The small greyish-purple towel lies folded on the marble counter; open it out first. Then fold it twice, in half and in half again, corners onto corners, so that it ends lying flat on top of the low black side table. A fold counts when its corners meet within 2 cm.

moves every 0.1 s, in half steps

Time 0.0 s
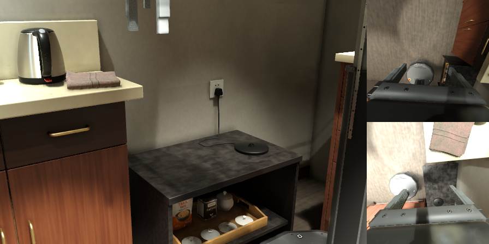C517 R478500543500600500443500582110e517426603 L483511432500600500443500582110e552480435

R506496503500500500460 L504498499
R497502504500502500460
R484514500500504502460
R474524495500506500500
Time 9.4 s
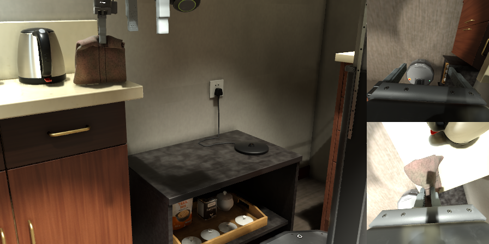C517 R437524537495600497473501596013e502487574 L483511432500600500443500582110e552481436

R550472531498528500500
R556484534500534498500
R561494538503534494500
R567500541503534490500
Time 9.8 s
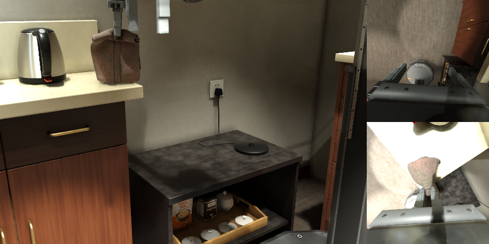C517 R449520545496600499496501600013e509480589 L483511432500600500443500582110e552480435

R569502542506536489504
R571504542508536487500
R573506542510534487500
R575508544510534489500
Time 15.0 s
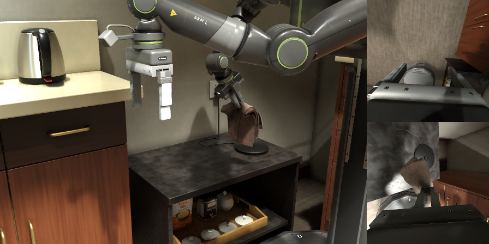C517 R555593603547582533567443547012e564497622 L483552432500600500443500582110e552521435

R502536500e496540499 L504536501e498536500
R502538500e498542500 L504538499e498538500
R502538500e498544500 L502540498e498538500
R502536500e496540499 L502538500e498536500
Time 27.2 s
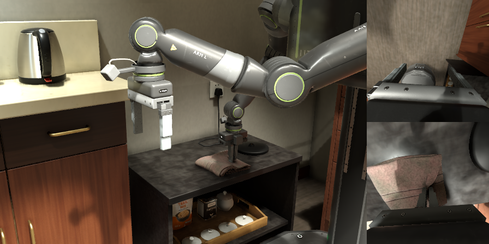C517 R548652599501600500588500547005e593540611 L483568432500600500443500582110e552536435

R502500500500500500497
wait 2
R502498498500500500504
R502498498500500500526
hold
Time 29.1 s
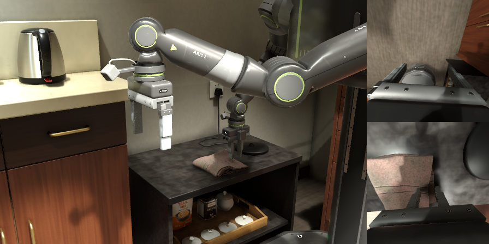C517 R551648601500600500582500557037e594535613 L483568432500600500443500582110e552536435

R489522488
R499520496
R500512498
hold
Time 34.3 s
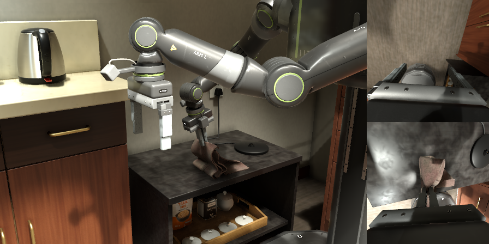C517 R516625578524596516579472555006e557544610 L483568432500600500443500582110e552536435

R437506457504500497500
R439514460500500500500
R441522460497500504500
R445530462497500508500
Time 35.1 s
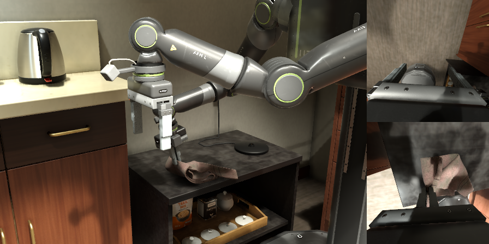C517 R491639561518598512580478555006e544567587 L483568432500600500443500582110e552536435

R485542488494498511500
R489540492495500509500
R491538493
R497522496497500504500
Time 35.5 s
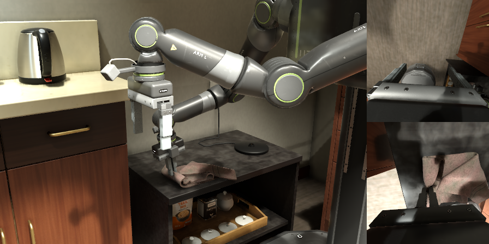C517 R488648559513599509581485556006e545571582 L483567432500600500443500582110e552536435

hold
hold
hold
hold
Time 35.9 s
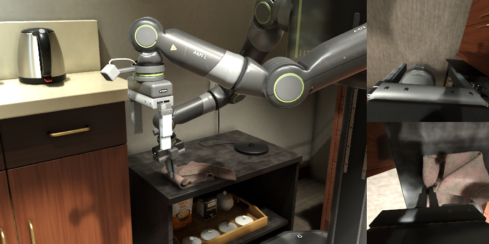C517 R488649559511599508581486557006e545571582 L483568432500600500443500582110e552536435

R500498500495500509522
R498498498487500518500
R483494488485500522500
R469488478485500522500
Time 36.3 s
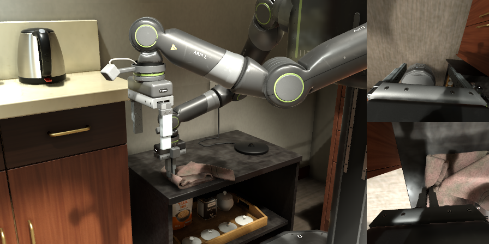C517 R485649557499600499582502557007e549569586 L483567432500600500443500582110e552536435

R472472480487500518500
R487456490490500515513
R499452492492498513500
R507460491494492511500
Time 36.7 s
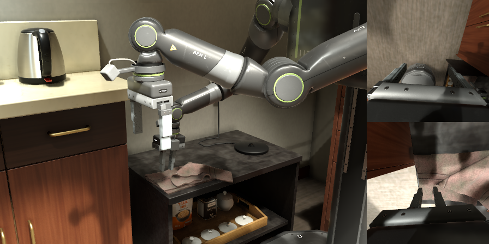C517 R482640554488599492580515558026e550565592 L483567432500600500443500582110e552536435

R507474491499482510500
R507486493503474508500
R507494493505470505500
R509498491506468501500
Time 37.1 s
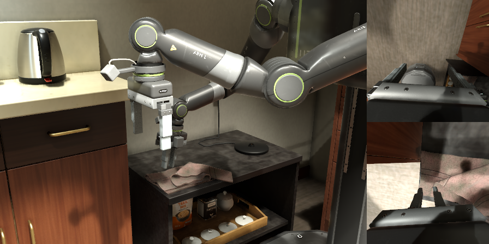C517 R484638553485598491566517573026e553563594 L483568432500600500443500582110e552536435

R509500491509466495500
R509500493513468490500
R509502493514470486500
R509502491515472482500
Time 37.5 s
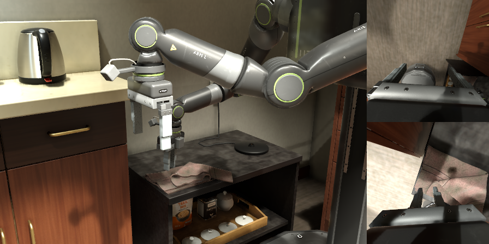C517 R486638551495600498547504588026e550566590 L483568432500600500443500582110e552536435

R507502491515474482500
R509504493512474483500
R511504493505470491500
R511504491500468498500
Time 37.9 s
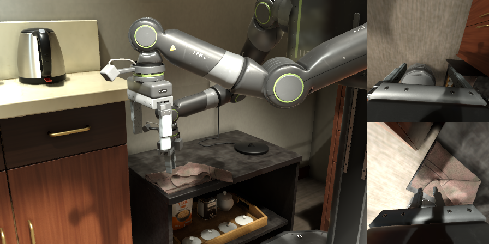C517 R487639549504600505526494596026e547570584 L483568432500600500443500582110e552536435

R512504489496466501500
R510504489496466501500
R509506491496466503500
R512506489496466503500
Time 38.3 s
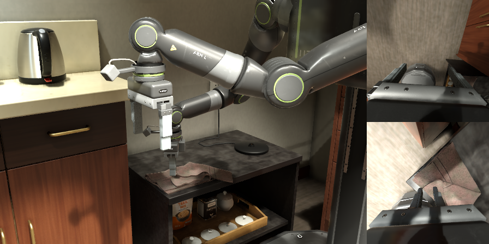C517 R489641547501600502500498600026e550571583 L483568432500600500443500582110e552536435

R512504489496466501500
R509502491496468501500
R507502495498480502500
hold
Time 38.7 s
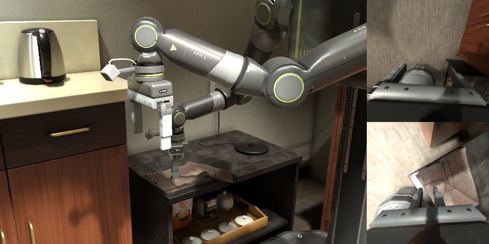C517 R491642546500600500481500598026e552572583 L483568432500600500443500582110e552536435

hold
hold
R505506507500488500500
R510516513500474500500
R510520513500470500500
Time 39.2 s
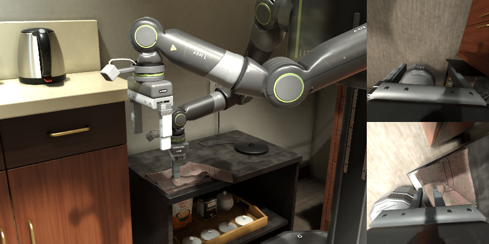C517 R491644547500600500472500596026e553572583 L483568432500600500443500582110e552536435

R509520511500470500500
R507520509500478500500
R507522507500486500500
R503524504
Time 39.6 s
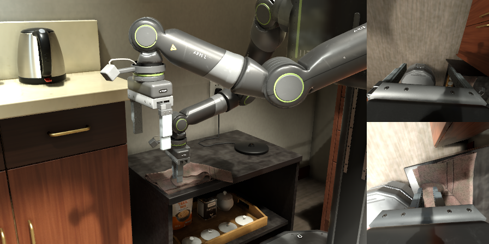C517 R493649549500600500456500590026e555573583 L483568432500600500443500582110e552536435

R502522502
R502512500
R502502498
hold
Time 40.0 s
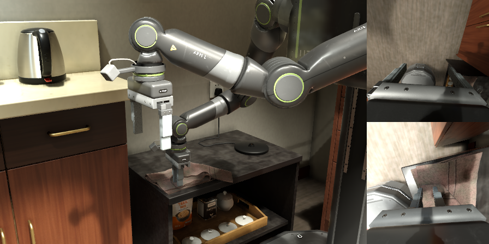C517 R493652550500600500455500589026e555574581 L483568432500600500443500582110e552536435

R502498500500500500494
hold
hold
R502498500500500500494
hold
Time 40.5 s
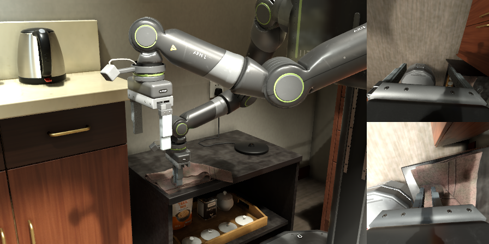C517 R493652550500600500455500589017e555574581 L483568432500600500443500582110e552536435

R500498498500500502494
hold
R502500500500500500497
hold
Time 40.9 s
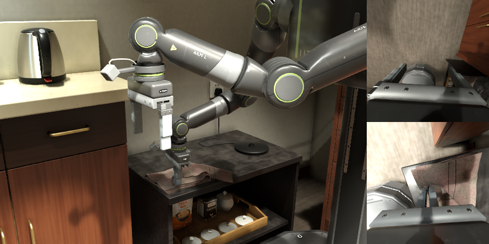C517 R493652550500600500455500589006e555574581 L483568432500600500443500582110e552536435

R502498500500500500497
hold
hold
hold
hold
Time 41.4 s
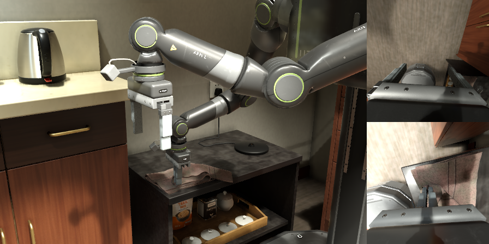C517 R493652550500600500455500589004e555574581 L483568432500600500443500582110e552536435

R507470505500510500504
R515442512500520500500
R518432517500524500500
R518436515500522500500
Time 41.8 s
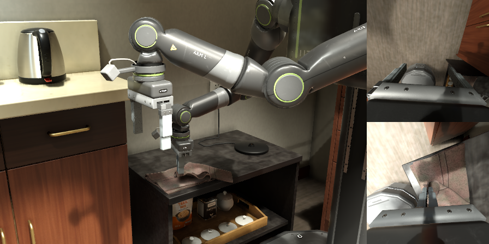C517 R495643552500600500466500594004e556569589 L483568432500600500443500582110e552536435

R511460508500514500500
hold
hold
hold
hold
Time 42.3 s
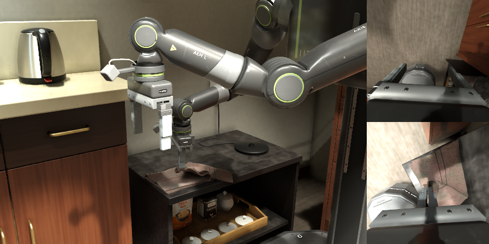C517 R496638553500600500472500596004e556566592 L483568432500600500443500582110e552536435

hold
hold
R511484512500516500500
R517472520500530500500
R521468525500534500500
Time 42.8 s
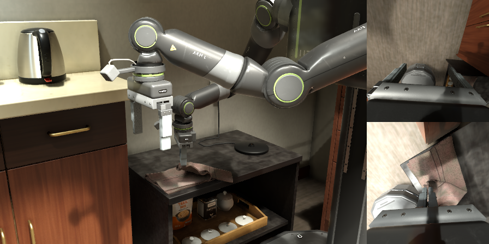C517 R498636555500600500480500598004e557562596 L483568432500600500443500582110e552536435

R521468525500536500500
R521468525500536500500
R521470525500534500500
R521470527500534500500
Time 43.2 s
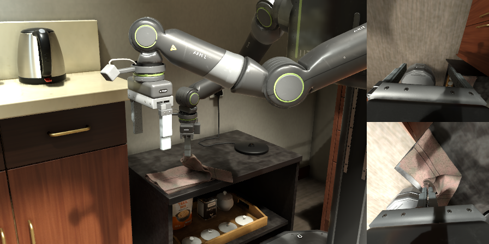C517 R502628561500600500510500600004e557552605 L483568432500600500443500582110e552536435

R521472527500536500500
R519476527500536500500
R518478529500534500500
R518480529500534500500
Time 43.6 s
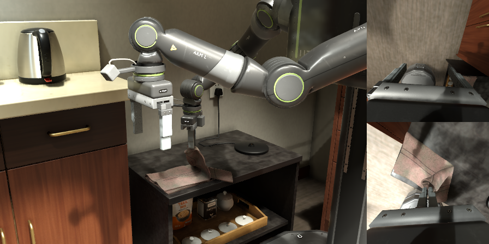C517 R506623567500600500536500593004e557540612 L483568432500600500443500582110e552536435

R516484530500536500500
R516488530500536500500
R516488530500534500500
R516488532500534500500
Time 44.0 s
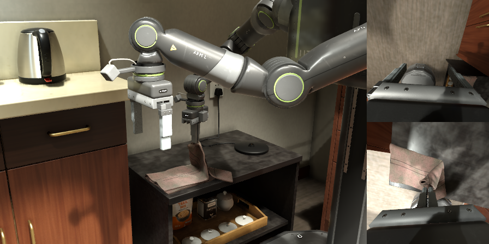C517 R510620574501600500560499580004e556528617 L483568432500600500443500582110e552536435

R516488532500536500500
R514490532500536502500
R514490532500534502500
R516492532500534500500
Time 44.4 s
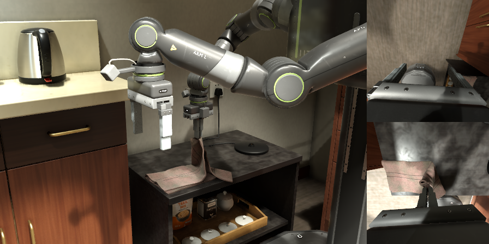C517 R512618581500600500579500561004e554517620 L483568432500600500443500582110e552536435

R516494532500534500500
R514496534502534500500
R513498538502536498500
R511500538503536496500
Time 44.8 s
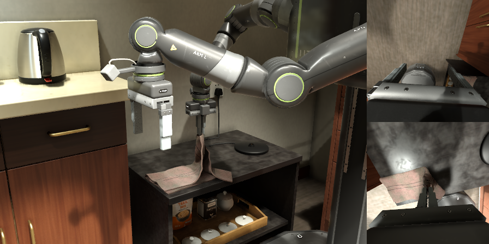C517 R515618589501600500593499538004e553509621 L483568432500600500443500582110e552536435

R511502538504534497500
R511502538507534495500
R511502538507534493500
R511504538507534495500
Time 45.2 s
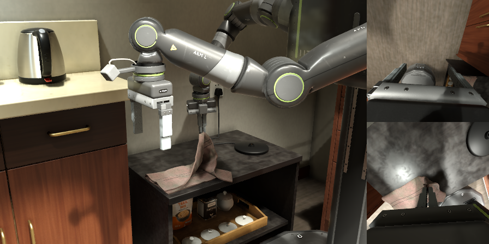C517 R517619598506600504599494512004e552507621 L483568432500600500443500582110e552536435

R511504538506536497500
R511506538506536499500
R509508538504534501500
R509510538504534501500
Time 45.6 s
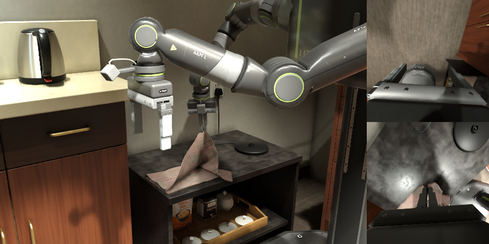C517 R519621606509599506599492485004e554507621 L483568432500600500443500582110e552536435

R507514541504534503500
R504522543504534503500
R502526545504534503500
R502528545504534503500
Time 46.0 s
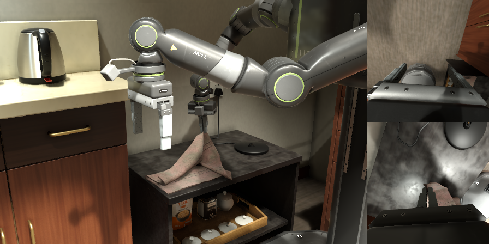C517 R519625615509599506592494462004e558513622 L483568432500600500443500582110e552536435

R502528545504534503500
R502528545504536503500
R502530543504536503500
R500532542504532503500
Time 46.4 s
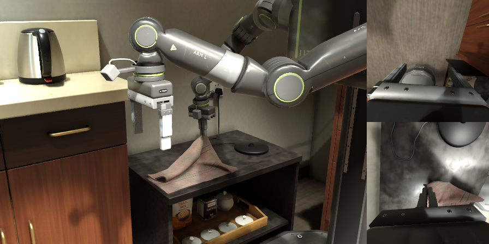C517 R519633626509599505577496436004e561522620 L483568432500600500443500582110e552536435

R501534540504528503500
R501536538504522503500
R501538536504518503500
R501540534502518502500
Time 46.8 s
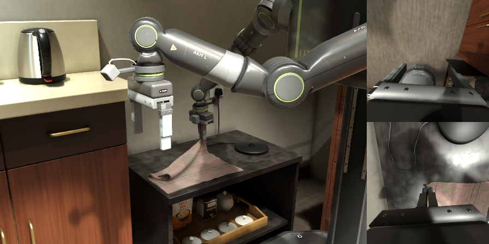C517 R519641635509599506564499423004e562533617 L483568432500600500443500582110e552536435

R502542533502518502500
R499542534504516501500
R500538532504514501500
R502522518502510500500
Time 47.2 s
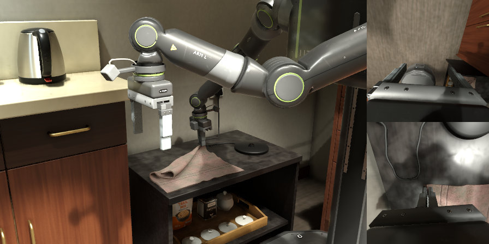C517 R518651642509599506554500416004e558545610 L483568432500600500443500582110e552536435

R503506504
hold
hold
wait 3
R500496498
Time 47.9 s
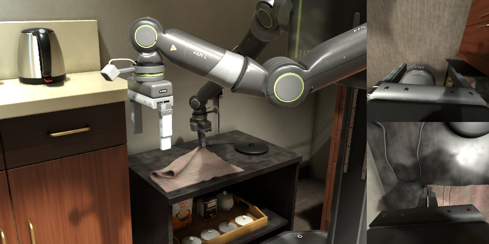C517 R519652643509599506553500415004e557546609 L483568432500600500443500582110e552536435

hold
R502496500
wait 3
R502498498500500500522
hold
hold
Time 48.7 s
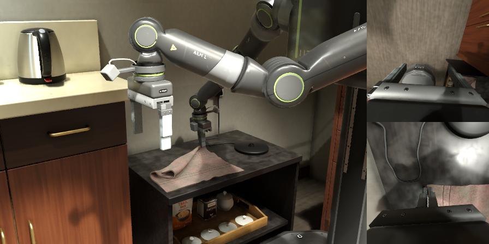C517 R518652643509599506553500415004e557546609 L483568432500600500443500582110e552536435

hold
hold
hold
hold
hold
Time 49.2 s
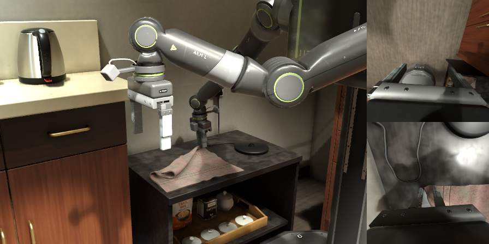C517 R518652643509599506553500415026e557546609 L483568432500600500443500582110e552536435

R500482498497492504500
R497452496493480509500
R495436489492470511500
R492440481492466511500
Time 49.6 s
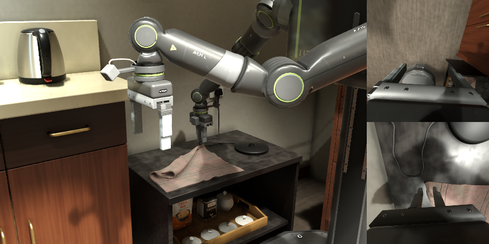C517 R518644642503600503564500423026e561536615 L483568432500600500443500582110e552536435

R490454472493466507500
R484470468496466503500
R481484461498466500500
R482490457498466500500
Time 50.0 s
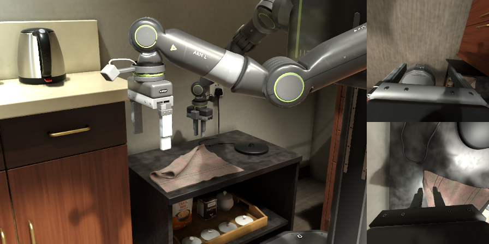C517 R514637635500600500582500442026e561528618 L483568432500600500443500582110e552536435

R480490455498466500500
R480490455500464500500
R478492455500464500500
R478492455500466500500
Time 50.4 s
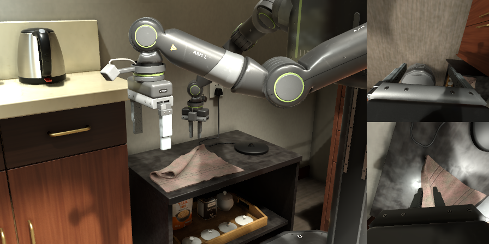C517 R509635625501600500594500467026e559527618 L483568432500600500443500582110e552536435

R478492455500466500500
R480492455500466500500
R480492455500464502500
R480494455500464502500
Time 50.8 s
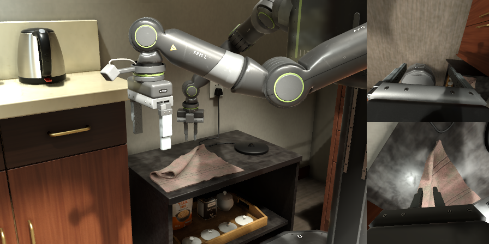C517 R504634615500600500600500493026e557527618 L483568432500600500443500582110e552536435

R478496455500466500500
R478498455498466500500
R480498457498464500500
R482500457500464500500
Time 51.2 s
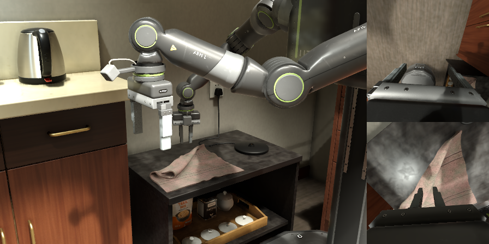C517 R499634605500600500598500521026e555531616 L483568432500600500443500582110e552536435

R481502459500466500500
R481502461500466500500
R481502461500466500500
R481504459500466500500
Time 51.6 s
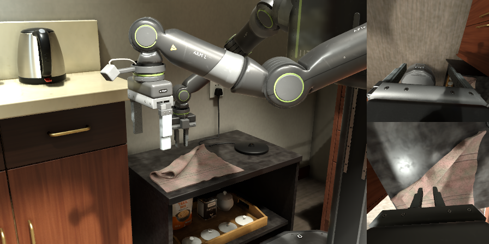C517 R495635596500600500589500546026e553537613 L483568432500600500443500582110e552536435

R481506459500464500500
R481506459500464500500
R481506461500466500500
R481506461500466500500
